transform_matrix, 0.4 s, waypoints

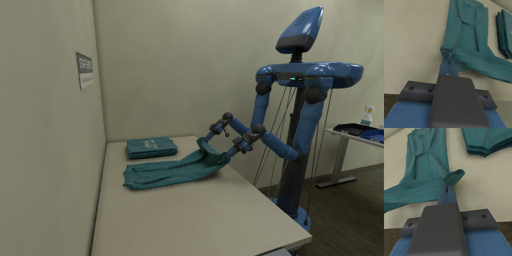R 562 -150 129, 76 12 -63, 0 -98 -18, 3. L 564 139 131, 77 -12 -63, -1 -98 18, 3. Base. Camera 1109 1026 571, -34 -90 -27, -94 34 3
right matrix: 0.646 0.001 0.764 0.562 -0.136 -0.984 0.117 -0.150 0.751 -0.180 -0.635 0.129; gripper: 0.003
left matrix: 0.644 -0.007 0.765 0.564 0.135 -0.983 -0.122 0.139 0.753 0.181 -0.632 0.131; gripper: 0.003
base: 0.000 0.000 0.000

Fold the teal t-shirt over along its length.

right matrix: 0.550 -0.003 0.835 0.534 -0.135 -0.987 0.086 -0.148 0.824 -0.159 -0.543 0.096; gripper: 0.001
left matrix: 0.550 -0.003 0.835 0.536 0.135 -0.987 -0.092 0.139 0.824 0.164 -0.542 0.097; gripper: 0.001
